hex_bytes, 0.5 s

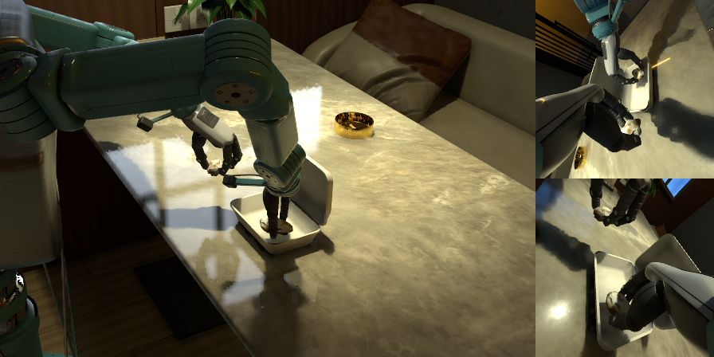R 40 724 1069, 0 100 0, 17 0 99, 29, tips 14 16 124, 21 60 125, 4 61 125. L -76 665 1178, 9 97 24, -94 0 33, 24, tips 15 -17 124, 21 -56 125, 4 -56 125. Camera 766, 2 50 86, 100 -3 0

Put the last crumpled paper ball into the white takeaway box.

8008088E9800800800D938008008008008008008008008008038017FC800800800E6E800800800800800800800800800
